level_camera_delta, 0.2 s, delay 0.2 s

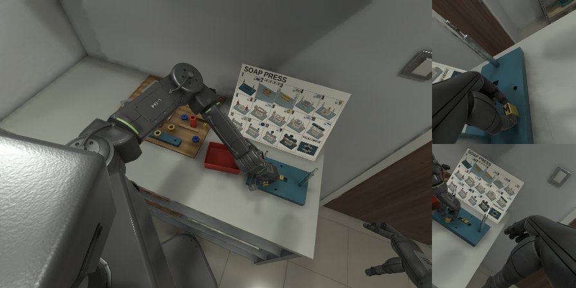R 375 503 52, -21 96 19, 31 -12 94, 81, tips 13 -10 103, 18 89 104, 3 90 105, -11 90 102, -24 88 86. L 218 711 297, 0 100 0, -99 0 -11, 5, tips 13 -26 104, 15 -51 106, 6 -36 58, -8 -33 52, -18 -33 47. Base. Camera 753, 3 83 55, 100 -4 0

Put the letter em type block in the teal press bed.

R500500500t500500500 L509464502502489502495t502484495i501516494m500500495r500500497l500499497 B500500500
